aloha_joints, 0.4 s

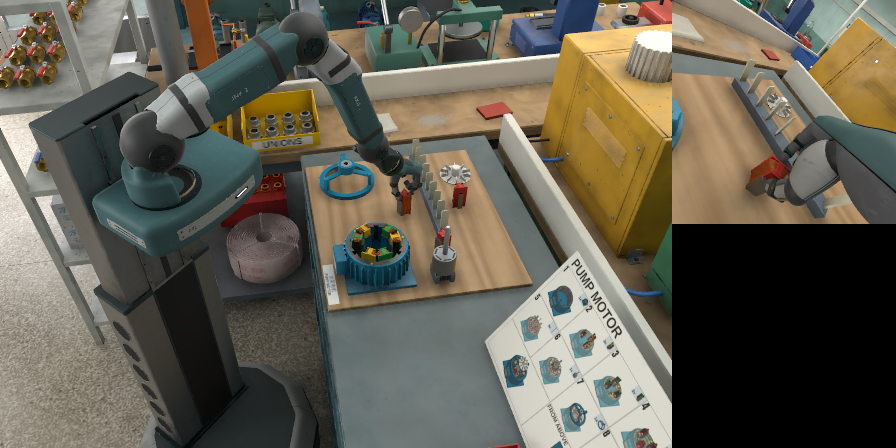R joints -68 65 94 -16 2, 268 566 80, -2 1 -100, 40 92 0, 15, tips 15 25 124, 15 68 126, 6 43 74. Torso joints 859. Base. Camera 891 -506 1113, -46 57 -68, 80 60 -4
[-1.191, 1.129, 1.637, -0.276, 0.041, 0.16, 0.015, 0.025, 0.124, 0.015, 0.068, 0.126, 0.006, 0.043, 0.074, 0.859, 0.000, 0.000, 0.000]

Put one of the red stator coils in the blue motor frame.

[-1.191, 1.130, 1.636, -0.277, 0.041, 0.07, 0.015, 0.029, 0.124, 0.016, 0.059, 0.126, 0.006, 0.044, 0.074, 0.859, 0.000, 0.000, 0.000]
